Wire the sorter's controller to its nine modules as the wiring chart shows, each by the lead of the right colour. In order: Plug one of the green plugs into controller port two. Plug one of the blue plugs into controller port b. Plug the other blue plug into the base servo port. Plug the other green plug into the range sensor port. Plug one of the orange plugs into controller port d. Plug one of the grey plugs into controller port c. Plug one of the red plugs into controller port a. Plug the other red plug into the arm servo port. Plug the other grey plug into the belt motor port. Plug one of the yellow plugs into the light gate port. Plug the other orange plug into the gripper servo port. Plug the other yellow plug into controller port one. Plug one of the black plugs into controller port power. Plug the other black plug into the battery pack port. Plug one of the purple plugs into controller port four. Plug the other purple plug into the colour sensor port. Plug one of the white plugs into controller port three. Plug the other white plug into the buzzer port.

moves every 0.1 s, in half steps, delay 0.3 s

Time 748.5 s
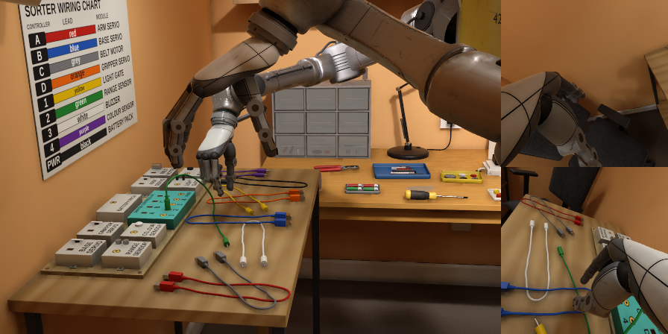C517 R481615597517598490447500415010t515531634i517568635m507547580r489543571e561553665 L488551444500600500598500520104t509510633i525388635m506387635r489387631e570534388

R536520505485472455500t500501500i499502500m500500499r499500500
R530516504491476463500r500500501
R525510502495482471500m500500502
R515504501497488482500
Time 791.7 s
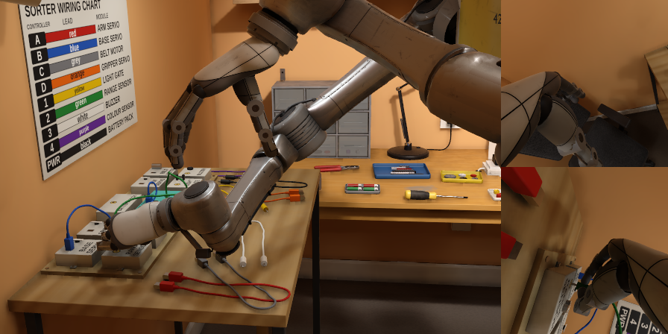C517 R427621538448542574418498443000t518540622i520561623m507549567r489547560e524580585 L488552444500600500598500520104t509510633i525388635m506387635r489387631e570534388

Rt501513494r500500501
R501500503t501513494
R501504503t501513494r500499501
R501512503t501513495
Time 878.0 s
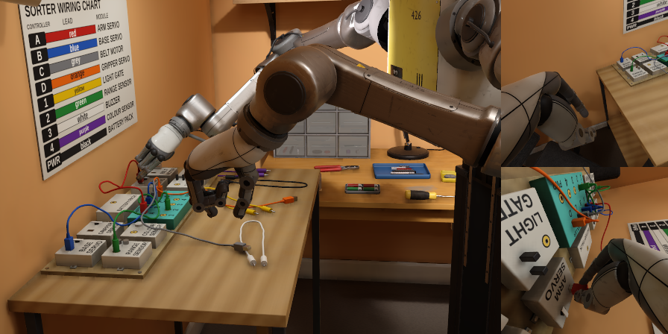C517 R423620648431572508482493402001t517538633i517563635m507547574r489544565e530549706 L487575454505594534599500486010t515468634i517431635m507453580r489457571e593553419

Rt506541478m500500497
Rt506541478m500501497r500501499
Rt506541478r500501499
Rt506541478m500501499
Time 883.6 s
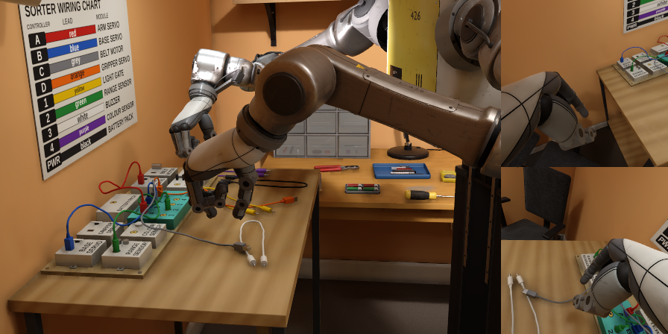C517 R470593574522595478429500429011t515531634i517570636m506547580r489543571e511562684 L487575454505594534599500486010t515468634i517431635m507453580r489457571e593553419

R501502503498500499500
R503518499492498491500
R502538492484494484500
R504558487476492475500
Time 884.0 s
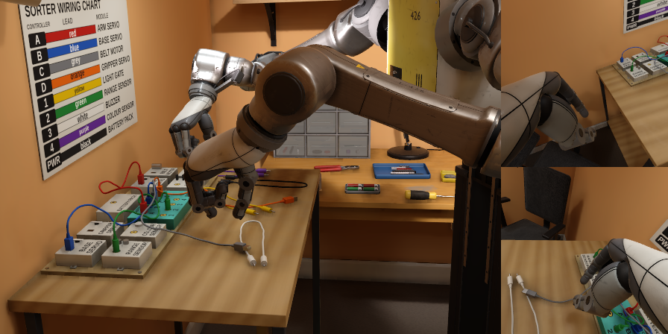C517 R470593575522595478429500429011t515531634i517570636m506547580r489543571e511561685 L487575454505594534599500486010t515468634i517431635m507453580r489457571e593553419

R504572482472492470500
R505572478470492469500
R507564477473494472500
R507548477478496476500
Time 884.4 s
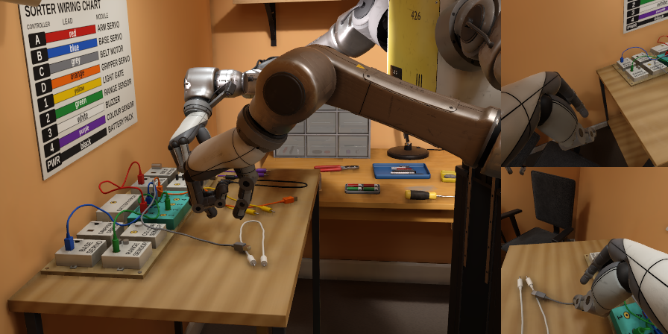C517 R471601572535588468433500426011t515531634i517570636m506547580r489543571e513565684 L487575454505594534599500486010t515468634i517431635m507453580r489457571e593553419

R509534478485496482500
R507518485490498491500
hold
R501498503500500500500
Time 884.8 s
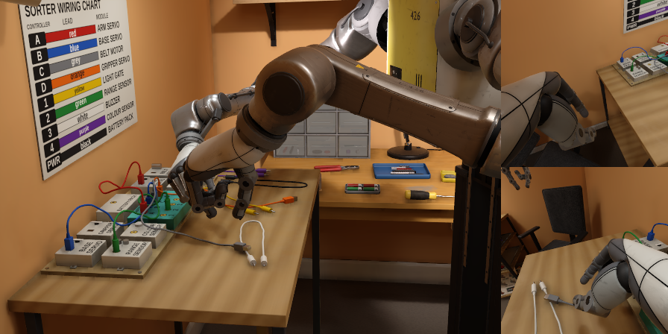C517 R472613567553573456436500423011t515531634i517570636m506547580r489543571e515573680 L487575454505594534599500486010t515468634i517431635m507453580r489457571e593553419

hold
R505498497
R529502476
R557506455500502500500
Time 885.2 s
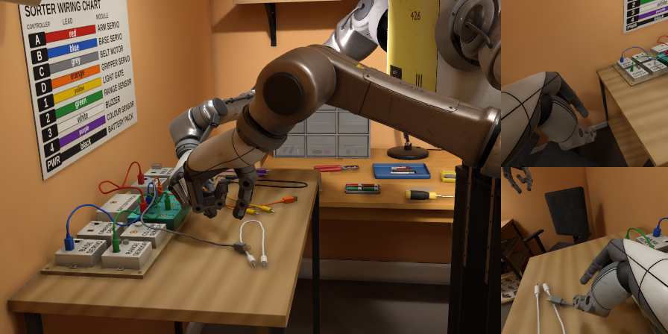C517 R473614565555570455437500423011t515531634i517570636m506547580r489543571e515576678 L487575454505594534599500486010t515468634i517431635m507453580r489457571e593553419

R574522442502504501500
R571540443
R546562462500502500500
R517568487
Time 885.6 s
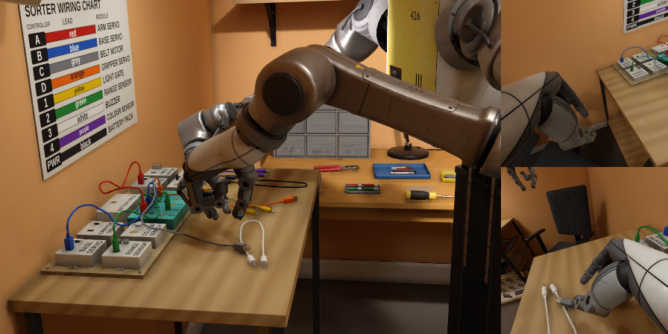C517 R480616559554571455436500423011t515531634i517570636m506547580r489543571e516578677 L487575454505594534599500486010t515468634i517431635m507453580r489457571e593553419

R502560501
R501540504
R501520504
hold
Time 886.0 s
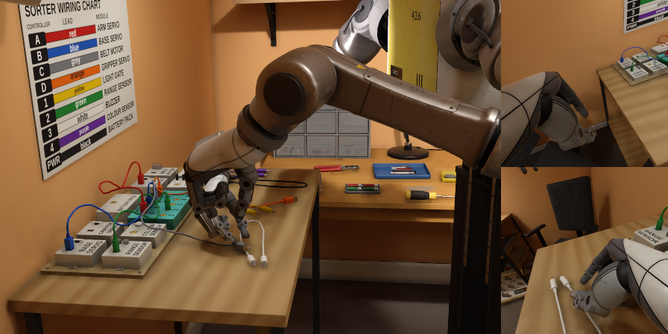C517 R488626552554571455435501424011t515531634i517570636m506547580r489543571e521587671 L487575453505594534599500486010t515468634i517431635m507453580r489457571e593553419

R501500503
hold
Rt500501500i500496499
Rt500504501i500493500
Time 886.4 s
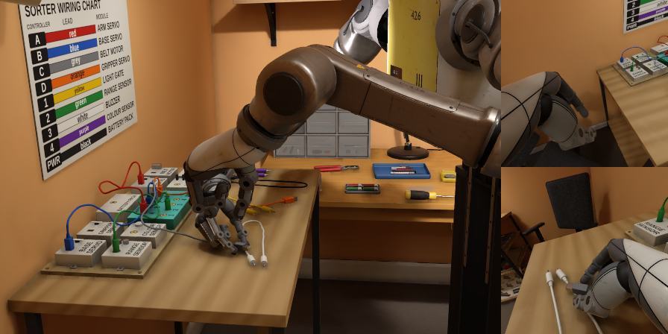C517 R487632552554571454435501424011t515532634i517570636m506547580r489543571e522588671 L487575453505594534599500486010t515468634i517431635m507453580r489457571e593553419

hold
Rt501505500i501495500
Rt501507500i501494500
Rt501507500i501494500
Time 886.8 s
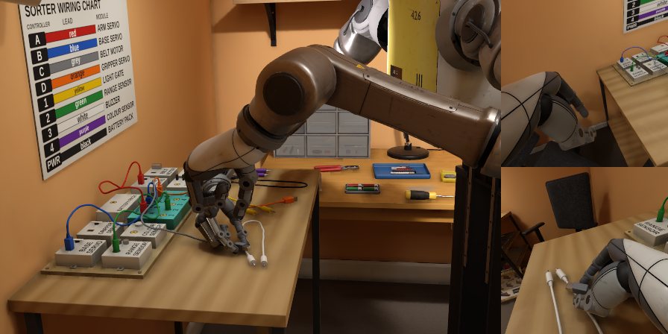C517 R487632553554571454435501424007t516533635i517565636m506547580r489543571e522588671 L487575454505594534599500486010t515468634i517431635m507453580r489457571e593553419

Rt500504499i500497499
Rt503523493i504479492m500500498r500500498
Rt505539483i507463481m500500496r500500497
Rt507549473i508454470r500500497
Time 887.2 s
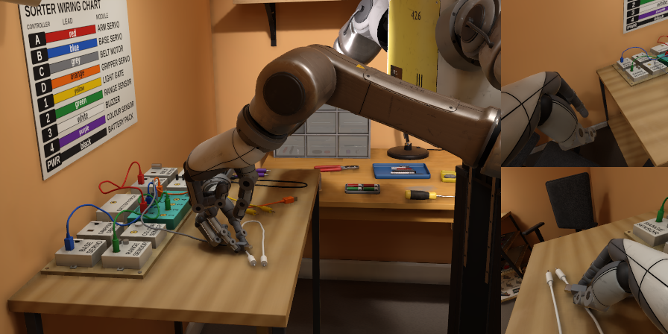C517 R487632553554571455435501424003t516535636i517561637m506547580r489543571e522588671 L487575454505594534599500486010t515468634i517431635m507453580r489457571e593553419

R502500501t507548473m500500497r500500497
R502492501t507548473m500500497r500500497
R502482501t507547473m500500497r500500497
R500470500t506543477i509455473m500500497r500501497
